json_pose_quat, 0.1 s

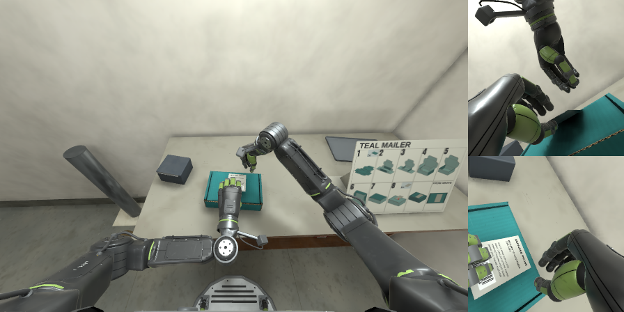R 519 -62 952, -12 -8 -99, 85 51 -15, 16, tips 15 31 125, 21 63 126, 4 62 126, -13 63 121, -27 65 109. L 437 -7 931, 82 -5 -57, -57 4 -82, 15, tips 15 -32 125, 21 -62 126, 4 -62 125, -13 -62 121, -27 -65 109. Base. Head 0 46. Camera 104 0 1448, 69 0 -72, 0 -100 0
{"right": {"position": [0.519, -0.062, 0.952], "rotation": [0.035, -0.491, -0.868, 0.064], "gripper": 0.016, "thumb": [0.015, 0.031, 0.125], "index": [0.021, 0.063, 0.126], "middle": [0.004, 0.062, 0.126], "ring": [-0.013, 0.063, 0.121], "little": [-0.027, 0.065, 0.109]}, "left": {"position": [0.437, -0.007, 0.931], "rotation": [0.317, -0.606, 0.648, -0.336], "gripper": 0.015, "thumb": [0.015, -0.032, 0.125], "index": [0.021, -0.062, 0.126], "middle": [0.004, -0.062, 0.125], "ring": [-0.013, -0.062, 0.121], "little": [-0.027, -0.065, 0.109]}, "base": [0.000, 0.000, 0.000], "head": [0.001, 0.800]}

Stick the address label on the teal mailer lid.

{"right": {"middle": [0.004, 0.062, 0.125], "ring": [-0.013, 0.062, 0.121]}, "left": {"position": [0.434, -0.008, 0.922], "middle": [0.004, -0.063, 0.125], "little": [-0.028, -0.064, 0.109]}, "head": [0.003, 0.800]}
